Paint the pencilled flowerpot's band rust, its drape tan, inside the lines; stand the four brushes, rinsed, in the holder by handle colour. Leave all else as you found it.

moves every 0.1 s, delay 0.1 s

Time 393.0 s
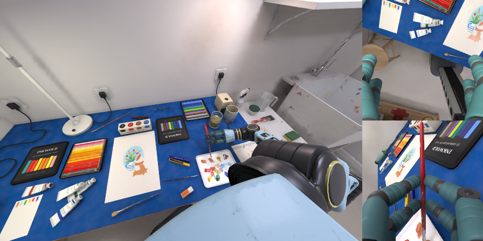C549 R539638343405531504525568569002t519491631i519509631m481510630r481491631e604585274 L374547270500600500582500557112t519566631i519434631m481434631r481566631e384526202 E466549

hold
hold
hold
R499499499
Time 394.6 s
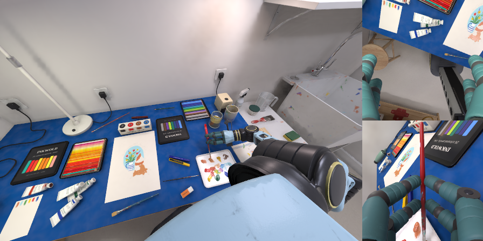C549 R538640343405531504525568569002t519491631i519509631m481510630r481491631e603587274 L374547270500600500582500557112t519566631i519434631m481434631r481566631e384526202 E466549

R498499499
hold
R501499499
R502499499
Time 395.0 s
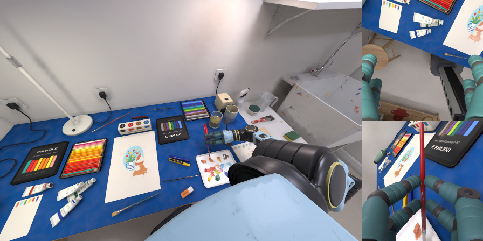C549 R537640343405531504525568569002t519491631i519509631m481510630r481491631e603587274 L374547270500600500582500557112t519566631i519434631m481434631r481566631e384526202 E466549

R503499499
R502500498
hold
R499500498
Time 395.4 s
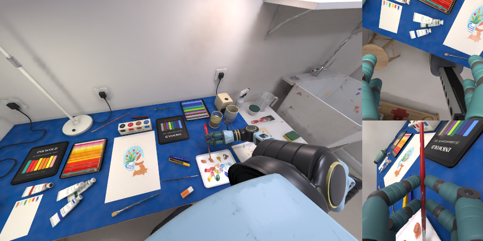C549 R538640343405531504525568569002t519491631i519509631m481510630r481491631e603586274 L374547270500600500582500557112t519566631i519434631m481434631r481566631e384526202 E466549

R498499499
hold
hold
hold
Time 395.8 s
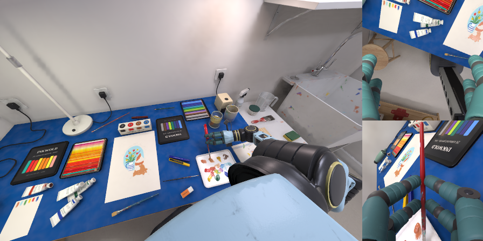C549 R537640343405531504525568569002t519491631i519509631m481510630r481491631e603586274 L374547270500600500582500557112t519566631i519434631m481434631r481566631e384526202 E466549

R499496499
R497493499
R493489497
R489487495
